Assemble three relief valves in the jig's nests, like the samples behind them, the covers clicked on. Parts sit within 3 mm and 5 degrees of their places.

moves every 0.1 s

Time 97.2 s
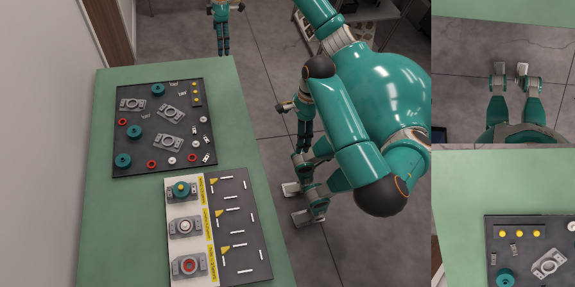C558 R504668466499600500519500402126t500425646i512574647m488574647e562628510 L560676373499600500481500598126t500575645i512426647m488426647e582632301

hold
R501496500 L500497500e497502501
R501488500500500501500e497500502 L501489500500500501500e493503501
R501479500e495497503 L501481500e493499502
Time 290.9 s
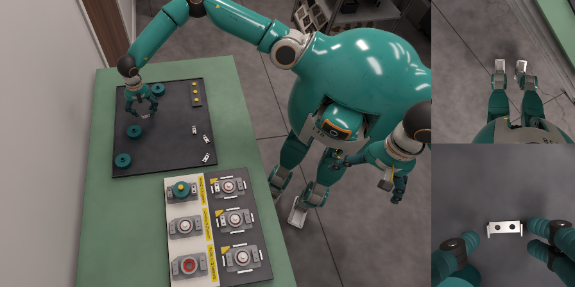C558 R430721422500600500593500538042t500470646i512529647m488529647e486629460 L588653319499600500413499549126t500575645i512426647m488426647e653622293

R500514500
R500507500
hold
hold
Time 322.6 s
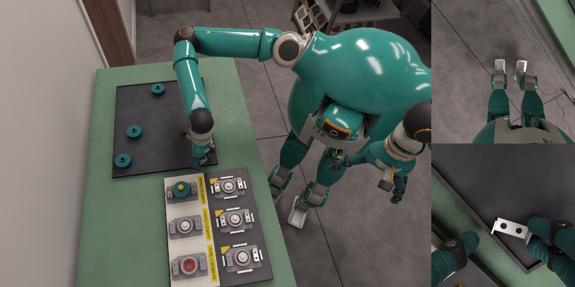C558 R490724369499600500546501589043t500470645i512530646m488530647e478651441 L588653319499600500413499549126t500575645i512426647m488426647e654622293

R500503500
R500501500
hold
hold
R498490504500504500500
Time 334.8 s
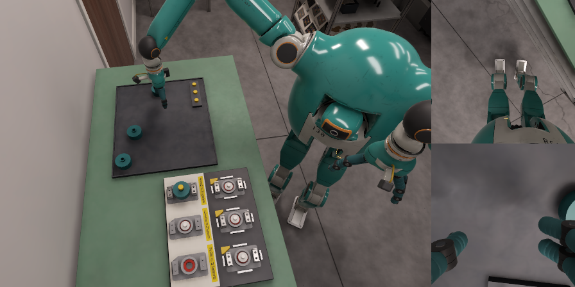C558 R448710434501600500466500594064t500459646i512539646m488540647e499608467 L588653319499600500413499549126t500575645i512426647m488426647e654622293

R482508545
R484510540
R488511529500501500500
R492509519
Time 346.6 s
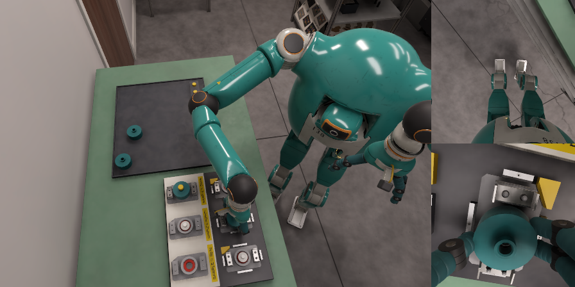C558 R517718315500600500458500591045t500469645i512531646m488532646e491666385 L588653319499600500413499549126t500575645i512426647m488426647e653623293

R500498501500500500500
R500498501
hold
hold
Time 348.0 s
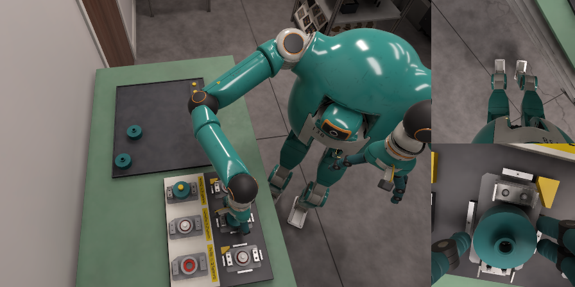C558 R517718315500600500458500591062t500461645i512539647m488539647e491665385 L588653319499600500413499549126t500575645i512426647m488426647e653622293

R498487501
R490481507
R480478514t500500501
R468480521500501500500
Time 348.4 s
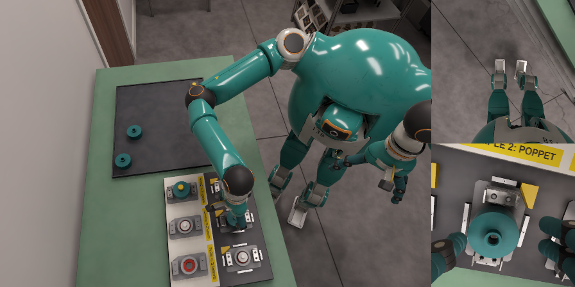C558 R513710318500600499459500591064t500459645i512540647m488540647e488661388 L588653319499600500413499549126t500575645i512426647m488426647e653622293

R459484527
R456488531501501500500
R456490532501501500500
R457493532500501499500
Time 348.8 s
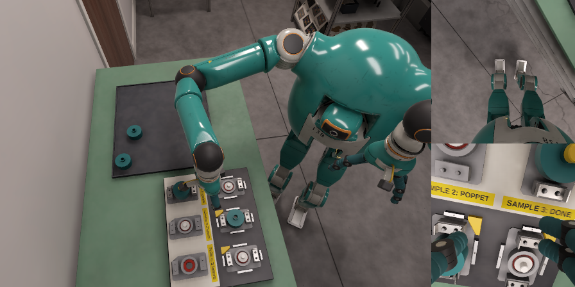C558 R494704331500600500460500592064t500459646i512540647m488540647e481656404 L588653319499600500413499549126t500575645i512426647m488426647e653622293

R457495533500501500500
R457496534500501500500
R458497535501501500500
R459499536501502500500
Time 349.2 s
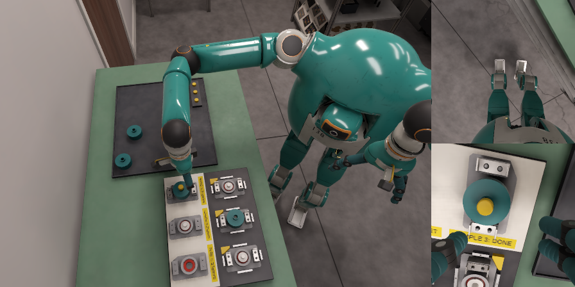C558 R475702345500600500461500592064t500459646i512540647m488540647e477652420 L588653319499600500413499549126t500575645i512426647m488426647e653622293

R459500537
R460501538500501500500
R461501538
R462503539500501500500
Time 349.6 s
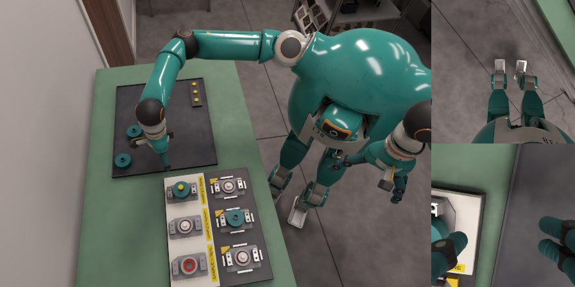C558 R457702362500600500463500593064t500459646i512540647m488540647e477647434 L588653319499600500413499549126t500575645i512426647m488426647e653622293

R463504540500502500500
R464505540
R464506540500501500500
R465509540
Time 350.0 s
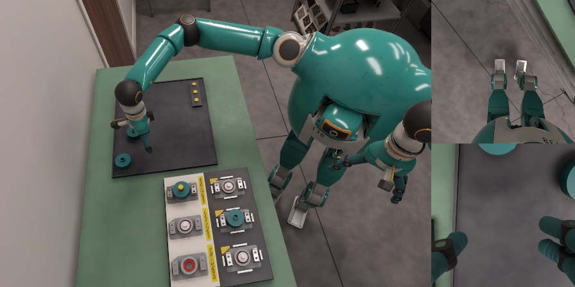C558 R440704380500600499465501594064t500459646i512540647m488540647e479643444 L588653319499600500413499549126t500575645i512426647m488426647e653622293

R467511541500501500500
R469514539500502500500
R473517534
R481518525
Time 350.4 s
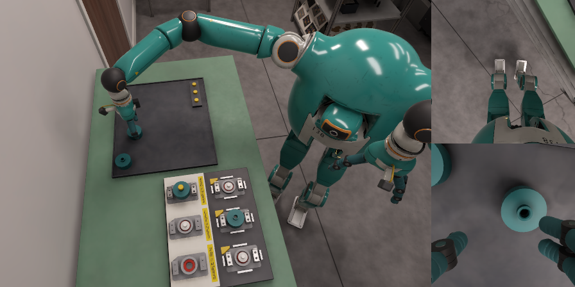C558 R426710397501600499467501594064t500459646i512540647m488540647e480643448 L588653319499600500413499549126t500575645i512426647m488426647e653622293

R489516515
R495510507
hold
hold
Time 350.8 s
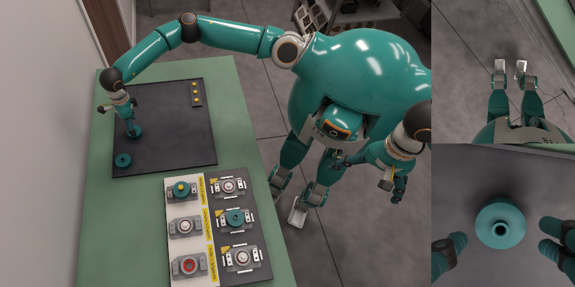C558 R423715401500600500467501594064t500459646i512540647m488540647e479645449 L588653319499600500413499549126t500575645i512426647m488426647e653622293

hold
R501504498501501500500
R501509496501502500500
R501515497
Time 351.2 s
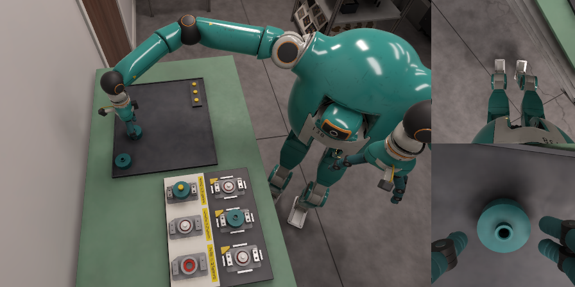C558 R423717400500600500468500595064t500459646i512540647m488540647e479646448 L588653319499600500413499549126t500575645i512426647m488426647e653622293

R500517499
R500513500
R500507500
hold
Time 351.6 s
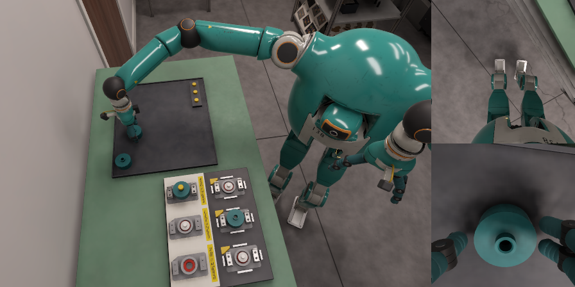C558 R423722400500600500469500595064t500459646i512540647m488540647e479648447 L588653319499600500413499549126t500575645i512426647m488426647e653622293

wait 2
Rt500508500i500492500m500492500
Rt500512500i500488500m500488500
Rt500512500i500488500m500488500
Rt500508500m500492500
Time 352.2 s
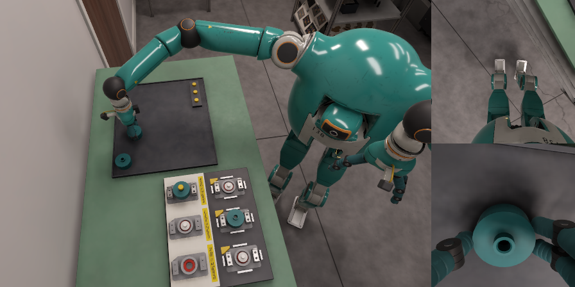C558 R423722400500600500469500595048t500467646i512532647m488533647e479648447 L588653319499600500413499549126t500575645i512426647m488426647e653622293

Rt500511497i500493498m500492498
R500500500t500523492i500484495m500484495
Rt500531487i500477492m500477492
Rt500529489
Rt500530488i500475492m500474492
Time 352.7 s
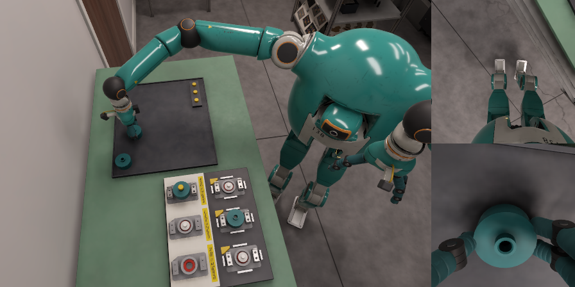C558 R423722400500600500469500595045t500469645i512531646m488532646e479648447 L588653319499600500413499549126t500575645i512426647m488426647e653622293

Rt500530489i500475493
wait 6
R500498500
R500494500
R500490500
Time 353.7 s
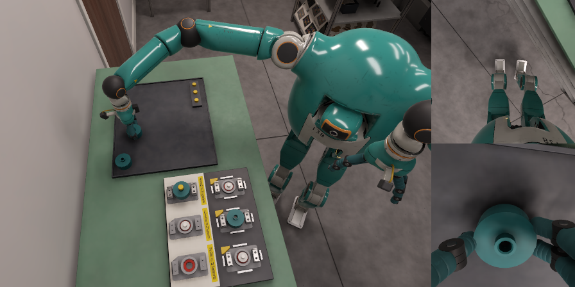C558 R423720400500600500469500595045t500469645i512531646m488532646e479648448 L588653319499600500413499549126t500575645i512426647m488426647e653622293

R500486500
R500484500
R500484500
R500488500
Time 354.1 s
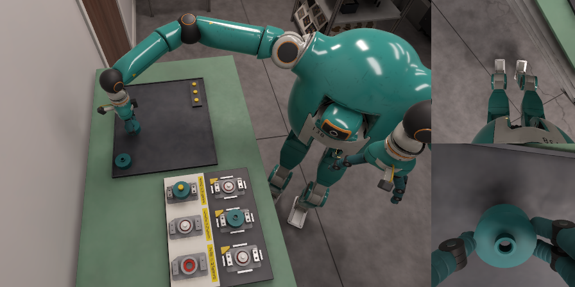C558 R423714400500600500469500595045t500469645i512531646m488532646e479645448 L588653319499600500413499549126t500575645i512426647m488426647e653622293

R500494500
hold
hold
R505492495
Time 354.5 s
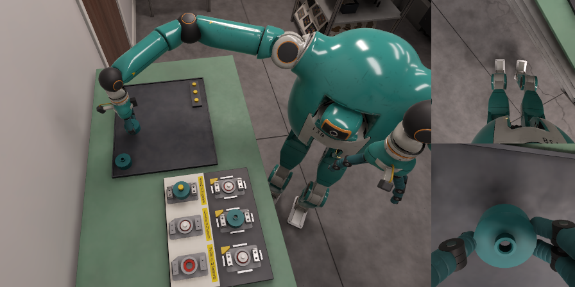C558 R424713400500600501469500595045t500469645i512531646m488532646e479644448 L588653319499600500413499549126t500575645i512426647m488426647e653622293

R511483488
R519479478500499501500
R526481470
R530484465500499500500
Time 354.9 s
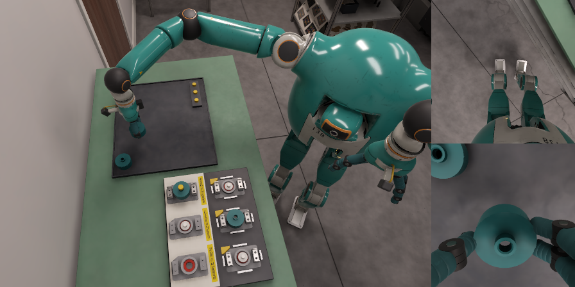C558 R433704389499600500468499595045t500469645i512531646m488532646e480641448 L588653319499600500413499549126t500575645i512426647m488426647e653622293

R532487462500498499500
R533490461
R533492461500499500500
R533494462
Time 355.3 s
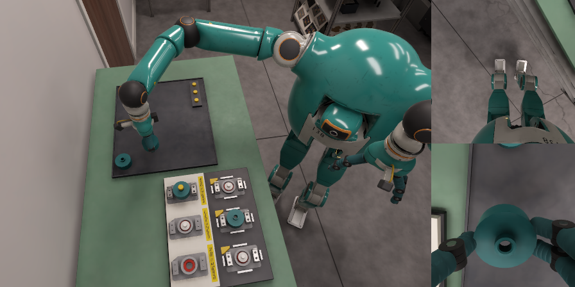C558 R448700372500600500466499594045t500469645i512531646m488532646e478643441 L588653319499600500413500549126t500575645i512426647m488426647e653622293

R533495461500499500500
R533496461
R533497461500499500500
R533498461
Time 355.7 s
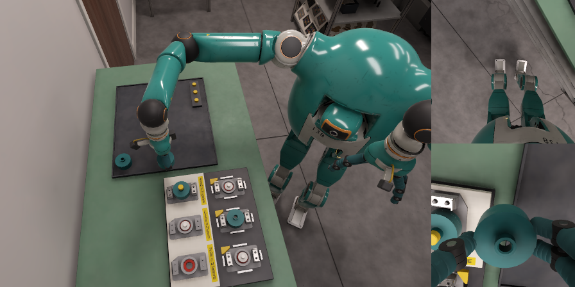C558 R463698355499600500464499593045t500469645i512531646m488532646e477648429 L588653319499600500413500549126t500575645i512426647m488426647e653622293

R533498461499499499500
R533499461
R534500461500499500500
R534501461
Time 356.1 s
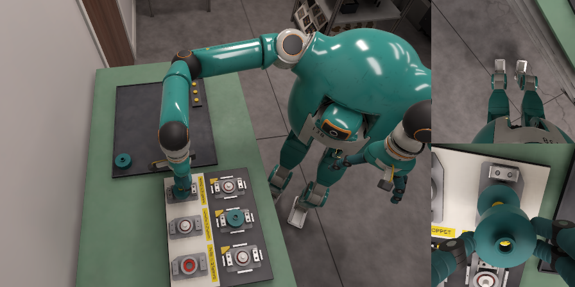C558 R478698337500600500463500593045t500469645i512531646m488532646e478652413 L588653319499600500413500549126t500575645i512426647m488426647e653622293

R533502460500498500500
R533503461
R534503461499499500500e514498461
R534504461499499500500e516493462
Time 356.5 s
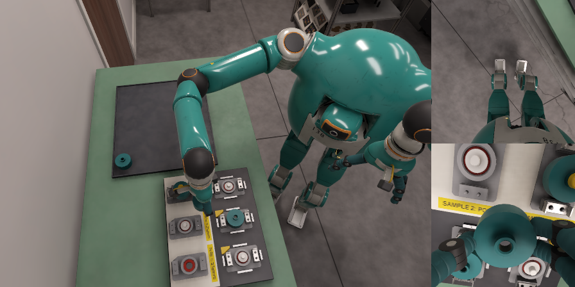C558 R493699320500600500461500592045t500469645i512531646m488532646e484654395 L588653319499600500413500549126t500575645i512426647m488426647e653622293

R533505461
R533507461500499500500
R533508461
R533509462499499500500
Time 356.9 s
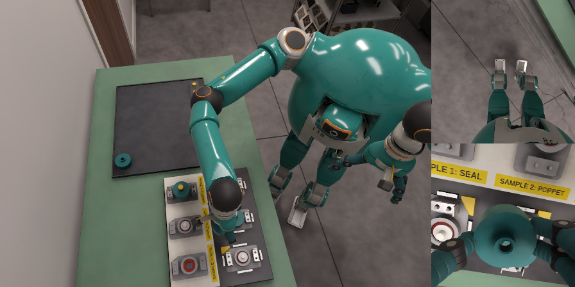C558 R508702303500600501460500592045t500469645i512531646m488532646e494653378 L588653319499600500413500549126t500575645i512426647m488426647e653622293

R533512463499498500500
R530516466
R526518470
R518518479
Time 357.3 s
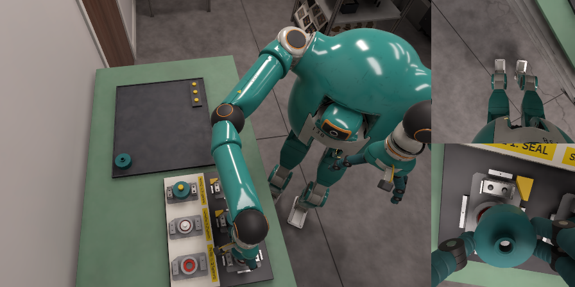C558 R521709289500600500458500591045t500469645i512531646m488532646e509655363 L588653319499600500413500549126t500575645i512426647m488426647e653622293

R510515488499499501500
R504509495
hold
hold
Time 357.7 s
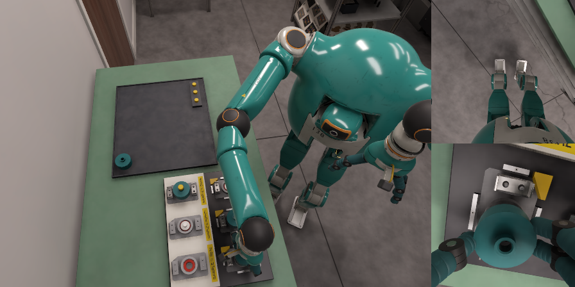C558 R522713287499600500458500591045t500469645i512531646m488532646e513657361 L588653319499600500413499549126t500575645i512426647m488426647e653622293

hold
R498502499500500499500
R496505499
R497507499
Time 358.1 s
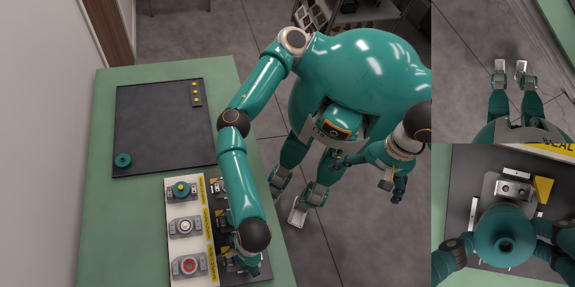C558 R521714286500600500458500591045t500469645i512531646m488532646e513657361 L588653319499600500413499549126t500575645i512426647m488426647e653622293

R499507500
R500506500
R500505500
R500505500
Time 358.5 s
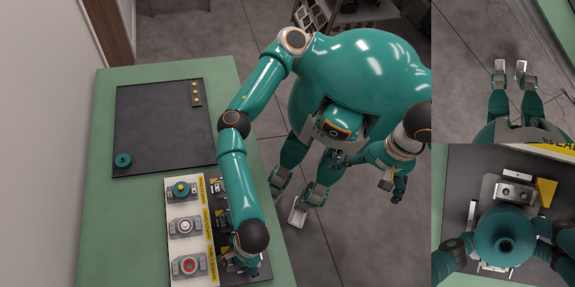C558 R521717286500600500458500591045t500469645i512531646m488532646e513658361 L588653319499600500413499549126t500575645i512426647m488426647e653622293

R500505500
R500503500501500500500
hold
R500502500500500500500
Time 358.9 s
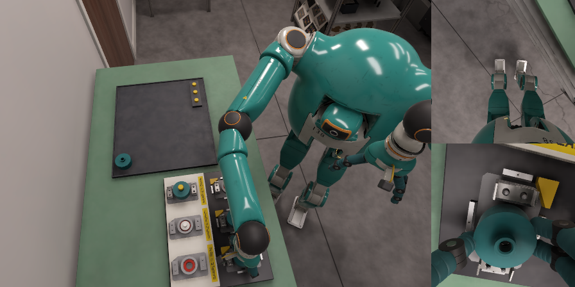C558 R521717286500600500458500591045t500469645i512531646m488532646e514659360 L588653319499600500413499549126t500575645i512426647m488426647e653622293

hold
hold
R500505500
R500508500
R500511500
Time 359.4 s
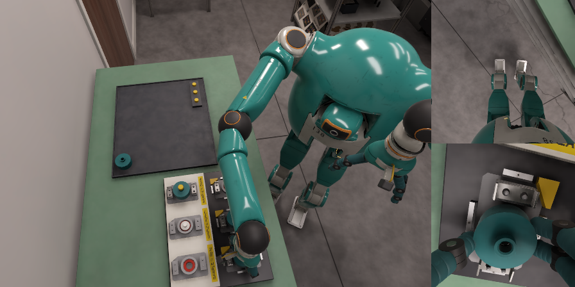C558 R521718286500600500458500591045t500470645i512531646m488532646e514659361 L588653319499600500413499549126t500575645i512426647m488426647e653622293

R500513500
R500515500
R499515500
R499515500
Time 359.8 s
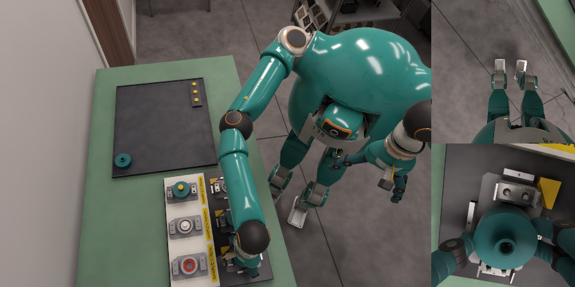C558 R522718286500600500458500591045t500470645i512531646m488532646e514659360 L588653319499600500413499549126t500575645i512426647m488426647e653622293

R499514500
R499510500
R499505500
R499501500
R499497500
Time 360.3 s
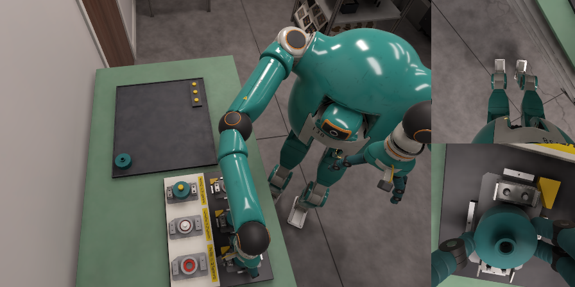C558 R522718286500600500458500591045t500470645i512531646m488532646e514659360 L588653319499600500413499549126t500575645i512426647m488426647e653623293

R499497500
hold
hold
hold
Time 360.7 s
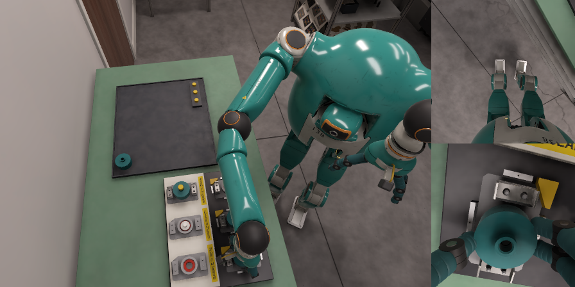C558 R521717286500600500458500591045t500470645i512531646m488532646e513658361 L588653319499600499413499549126t500575645i512426647m488426647e653622293

hold
R500502500t500524492i500480495m500479495
R500503500t500510498i500492499m500492499
Rt500499500i500501500m500501500
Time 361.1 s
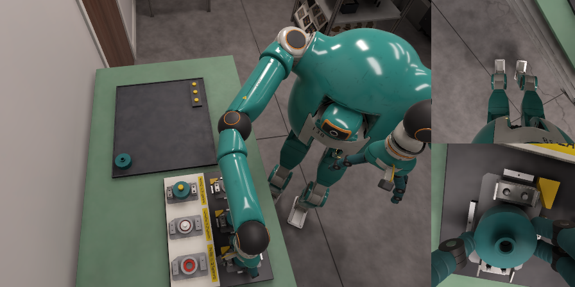C558 R521718286500600500458500591046t500469645i512532647m488533646e514659361 L588653319499600500413499549126t500575645i512426647m488426647e653622293

Rt500498500i500502500m500502500
Rt500497500i500503500m500503500
Rt500497500i500504500m500504500
Rt500492500i500506500m500507500
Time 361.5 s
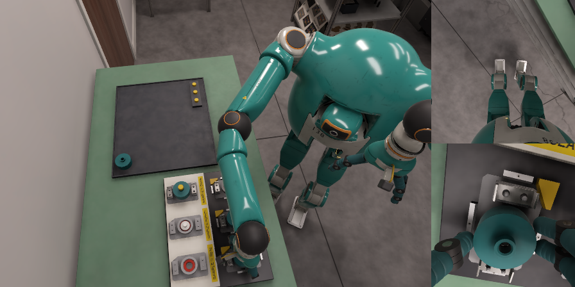C558 R521718286500600500458500591054t500465645i512535647m488537646e514659361 L588653319499600500413499549126t500575645i512426647m488426647e653622293

R501499501m500504500
R501494501t500495500
R499489501
R492483506
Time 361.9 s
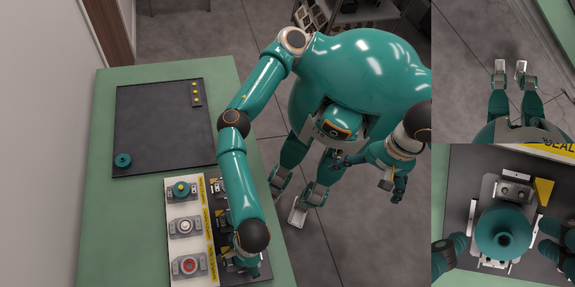C558 R521714287500600500458500591063t500459645i512539647m488540646e513657361 L588653319499600500413499549126t500575645i512426647m488426647e653622293

R484479513
R473480522
R465484529
R461488531500499499500
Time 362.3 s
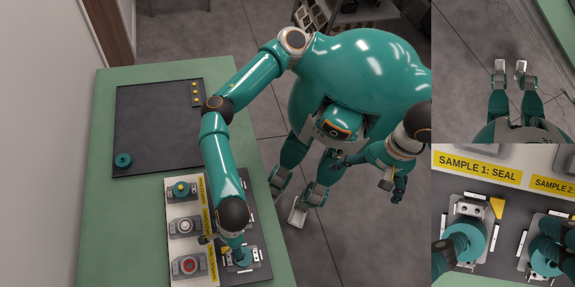C558 R508706297500600500458500591063t500459645i512539647m488540646e502654369 L588653319499600500413499549126t500575645i512426647m488426647e653622293

R459490532
R460493533501499500500
R460495533
R459496532
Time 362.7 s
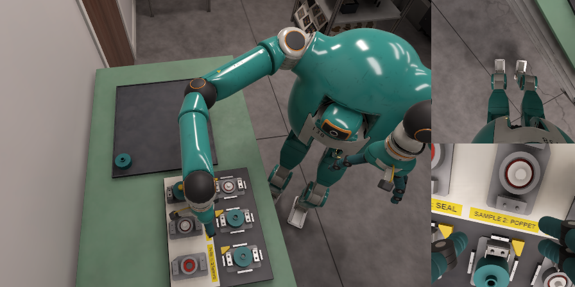C558 R490703311500600500456500590063t500459645i512539647m488540646e490652384 L588653319499600500413499549126t500575645i512426647m488426647e653622293

R459497532500499500500e483500531
R459498533
R460499533
R460500532501499500500
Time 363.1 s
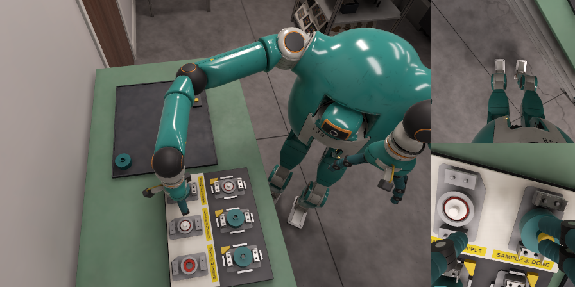C558 R472702326500600500455500590063t500459645i512539647m488540646e483651398 L588653319499600500413499549126t500575645i512426647m488426647e654622293

R460501532
R459501533500499499500
R460502532
R460504532
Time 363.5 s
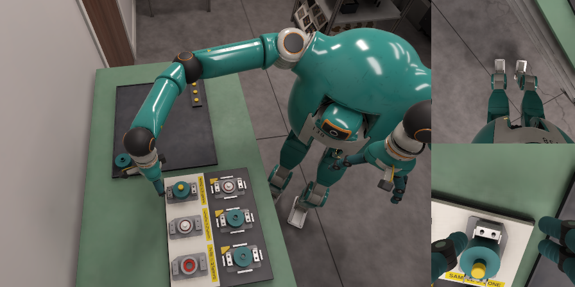C558 R453702340501600500454500589063t500459645i512539647m488540646e479650409 L588653319499600500413499549126t500575645i512426647m488426647e654622293

R460505532500499500500
R460505532
R460506532
R460509532
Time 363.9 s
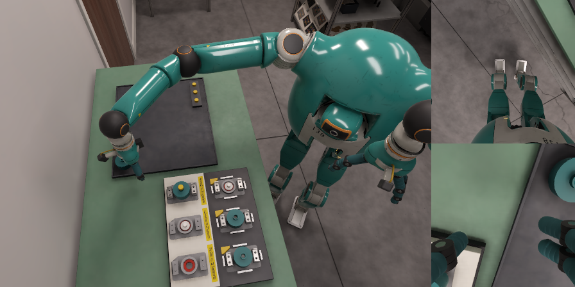C558 R435705354501600500453500588063t500459645i512539647m488540646e478649415 L588653319499600500413499549126t500575645i512426647m488426647e654622293

R461512531500499501500
R464515529
R469517525500499500500
R478517517
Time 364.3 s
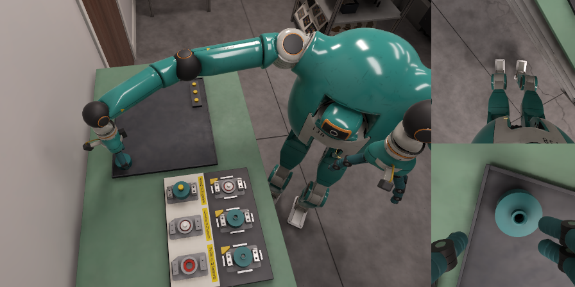C558 R420712366501600500452501588063t500459645i512539647m488540646e478651413 L588653319499600500413499549126t500575645i512426647m488426647e653622293

R488514510
R494509504
hold
hold
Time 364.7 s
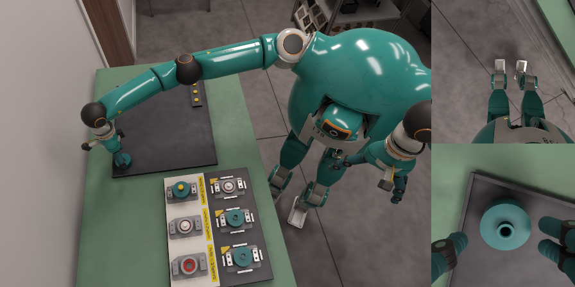C558 R418715368501600500452500588063t500459645i512539647m488540646e479653410 L588653319499600500413499549126t500575645i512426647m488426647e653622293

hold
R500505501
R500511502500499501500
R500514501
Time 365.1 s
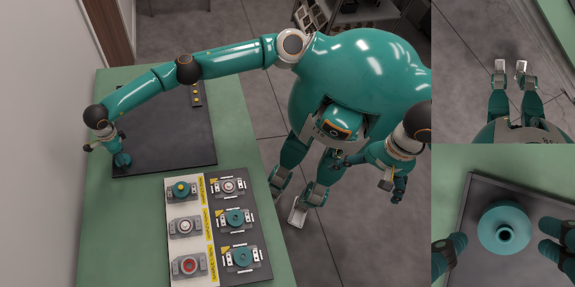C558 R418718368500600500451500587063t500459645i512539647m488540646e479654411 L588653319499600500413499549126t500575645i512426647m488426647e653622293

R500514500
R500510499
R500506500
hold
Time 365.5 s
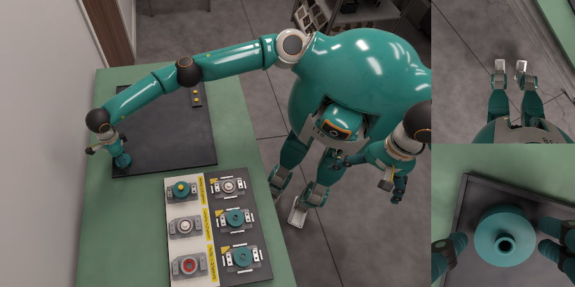C558 R418722368500600500451500587063t500459645i512539647m488540646e479656411 L588653319499600500413499549126t500575645i512426647m488426647e653622293

R500501500
hold
R500500500
Rt500504500i500496500m500496500
Rt500512500i500488500m500488500
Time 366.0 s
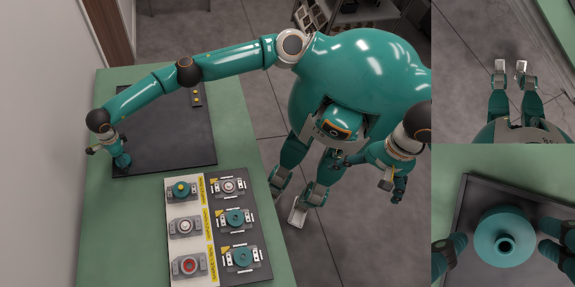C558 R418722368500600500451500587062t500460645i512539647m488539646e479657411 L588653319499600500413499549126t500575645i512426647m488426647e653622293

Rt500512500i500488500m500488500
R500500501t500512500i500488500m500488500
Rt500505499i500497499m500497499
Rt500517495i500489497m500489497
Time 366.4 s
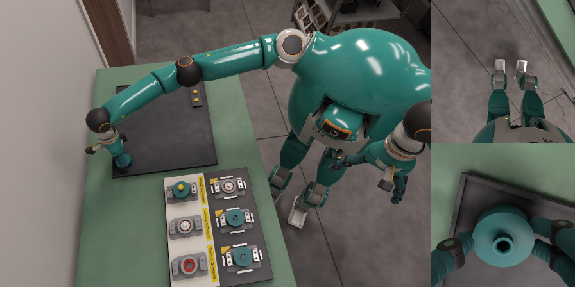C558 R418722368500600500451500587048t500467646i512532647m488532647e479656411 L588653319499600500413499549126t500575645i512426647m488426647e653622293

Rt500528490i500480494m500481494
Rt500530489i500477493m500477494
Rt500530488i500475492m500475493
Rt500530489
hold
